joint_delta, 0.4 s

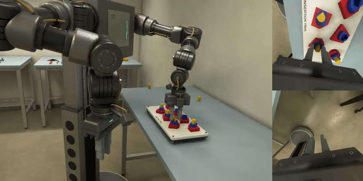R joints 84 78 -102 122 -76 -10 135, 345 -478 1006, 0 0 -100, -4 -100 0, 20. L joints 82 -1 -110 90 -70 -8 123, 447 6 935, 0 0 -100, 85 53 0, 25. Torso joints 884. Base. Camera 614 -898 1357, -37 88 -31, 91 40 4

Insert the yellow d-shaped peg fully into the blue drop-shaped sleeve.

R498498499500502498501500 L529545521562478508540518 T502 B500500500
